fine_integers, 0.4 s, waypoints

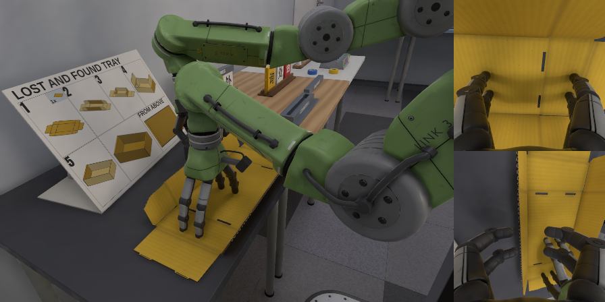R 493 -41 840, -24 -2 -97, -97 0 24, 44, tips 18 -30 131, 18 30 130, -18 30 131, -18 -27 131. L 409 90 775, 0 0 -100, 2 100 0, 126, tips 18 74 147, 18 -73 147, -18 -73 147, -18 74 146. Base. Camera 146 481 1169, 43 -76 -49, -88 -46 -5
49291,-4096,84009,20872,-20874,-2322,4403,1843,-3007,13078,1842,2996,13030,-1842,3010,13097,-1842,-2699,13072,40936,9015,77488,342,31411,-35,12610,1837,7405,14665,1842,-7266,14702,-1842,-7286,14687,-1842,7424,14643,0,0,0

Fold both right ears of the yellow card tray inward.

49423,-4162,84558,20855,-20844,-2350,4364,1843,-3013,13077,1842,2951,13040,-1842,3034,13105,-1842,-2948,13107,40881,9193,76638,190,31403,155,11507,1827,6737,14897,1842,-5899,15112,-1842,-6978,14831,-1842,6870,14853,0,1,0
